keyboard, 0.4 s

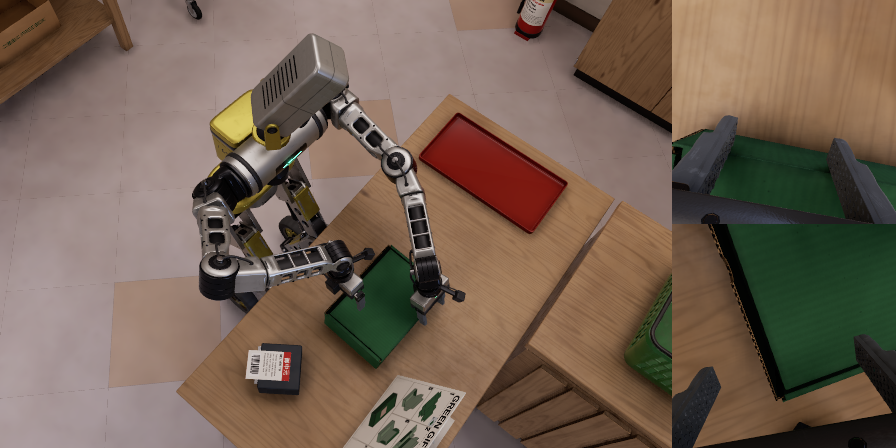R 100 1503 539, 16 98 -10, 69 -18 -70, 104. L 344 1562 512, 23 95 -21, -67 0 -74, 70. Base. Camera 2448, 4 90 44, 100 -5 0

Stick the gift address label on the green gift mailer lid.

R> a63 r9 s34 i18 e18 l4 x11 L> a19 r51 w17 k2 e2 j14 x70
